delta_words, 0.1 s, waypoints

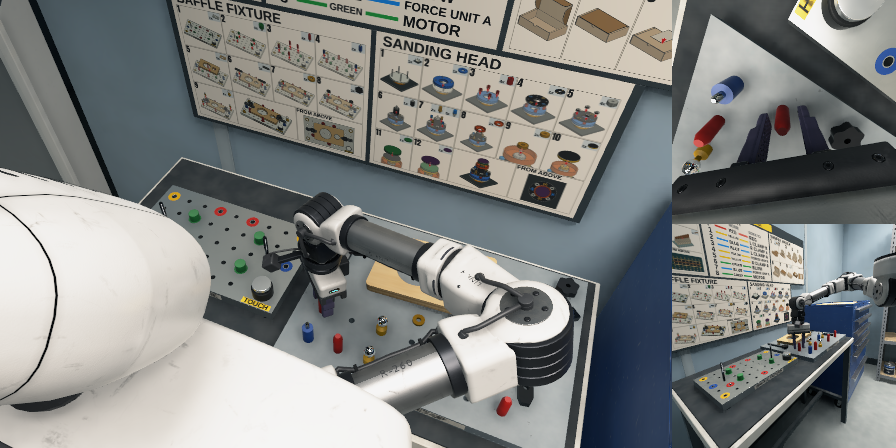R -27 838 571, 0 100 0, -37 0 93, 34. Base. Camera 887, 0 74 67, 100 0 0

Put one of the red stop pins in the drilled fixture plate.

R right 0 tipaway 0 close 27
